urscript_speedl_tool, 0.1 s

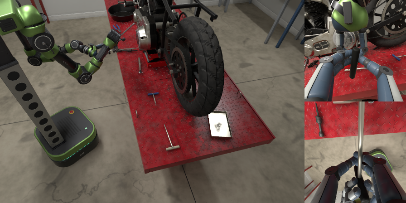R -270 942 1337, -6 97 25, 24 26 -94, 0, tips 0 -1 143, 12 4 146, -12 5 145. L -314 917 1309, 97 0 24, 23 38 -90, 9, tips 0 13 143, 12 -12 146, -12 -14 145. Base. Camera 1906, 2 76 65, 100 -2 0

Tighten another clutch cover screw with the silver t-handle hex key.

speedl(in_tool([0.000, 0.000, 0.000, 0.00, 0.00, 0.00]), a=5) # right
rq_move(255) # right
set_thumb([0.000, 0.000, 0.000]) # right
set_index([0.000, 0.000, 0.000]) # right
set_middle([0.000, 0.000, 0.000]) # right
speedl(in_tool([0.000, -0.001, -0.006, -0.01, -0.03, 0.15]), a=5) # left
rq_move(255) # left
set_thumb([0.000, 0.000, 0.000]) # left
set_index([0.000, 0.000, 0.000]) # left
set_middle([0.000, 0.000, 0.000]) # left
set_base([0.000, 0.000, 0.00])
